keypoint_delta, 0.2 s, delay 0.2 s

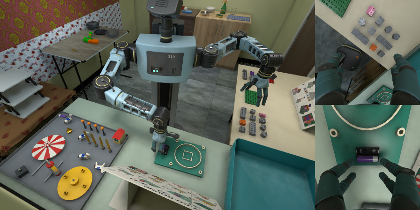R 17 750 484, -1 100 0, -30 0 -95, 56, tips 19 -36 131, 19 36 131, -19 35 131, -19 -36 131. L 536 598 707, -1 100 0, 29 0 -96, 112, tips 19 66 131, 19 -66 131, -19 -66 131, -19 66 131. Base. Camera 1575, 0 69 73, 100 -1 0

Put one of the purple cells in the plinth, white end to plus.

R499493499503500506501501497t500500500i500500500m500500500r500500500 L500500500500500500500500500t500500500r500500500 B500500500
